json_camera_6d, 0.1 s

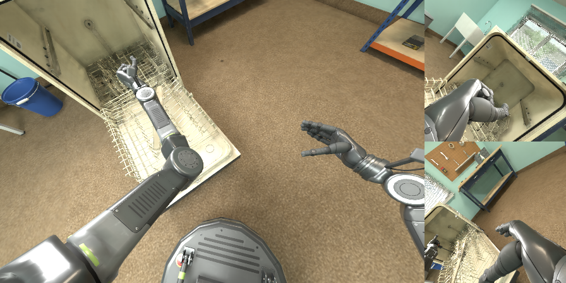R 292 -12 441, -90 -12 42, 33 -81 49, 96, tips 15 -12 123, 21 106 124, 4 106 125, -13 107 122, -28 104 102. L -339 -332 599, 0 -90 44, 100 -2 -2, 0, tips 34 -38 122, 21 -38 67, 5 -37 67, -9 -31 65, -18 -29 63. Camera 801, -11 -41 -91
{"right": {"position": [0.292, -0.012, 0.441], "rotation": [-0.282, -0.581, -0.764, 0.332, -0.806, 0.490], "gripper": 0.096, "thumb": [0.015, -0.012, 0.123], "index": [0.021, 0.106, 0.124], "middle": [0.004, 0.106, 0.125], "ring": [-0.013, 0.107, 0.122], "little": [-0.028, 0.104, 0.102]}, "left": {"position": [-0.339, -0.332, 0.599], "rotation": [-0.028, -0.443, -0.896, 1.000, -0.015, -0.024], "gripper": 0.000, "thumb": [0.034, -0.038, 0.122], "index": [0.021, -0.038, 0.067], "middle": [0.005, -0.037, 0.067], "ring": [-0.009, -0.031, 0.065], "little": [-0.018, -0.029, 0.063]}}

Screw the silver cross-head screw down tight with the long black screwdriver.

{"right": {"position": [0.292, -0.012, 0.440], "rotation": [-0.283, -0.581, -0.763, 0.333, -0.806, 0.490], "gripper": 0.096, "thumb": [0.015, -0.012, 0.123], "index": [0.021, 0.106, 0.124], "middle": [0.004, 0.106, 0.125], "ring": [-0.013, 0.107, 0.122], "little": [-0.028, 0.104, 0.102]}, "left": {"position": [-0.315, -0.324, 0.599], "rotation": [-0.013, -0.405, -0.914, 0.933, 0.325, -0.157], "gripper": 0.000, "thumb": [0.030, -0.040, 0.122], "index": [0.020, -0.041, 0.065], "middle": [0.005, -0.041, 0.065], "ring": [-0.009, -0.033, 0.062], "little": [-0.016, -0.030, 0.059]}}
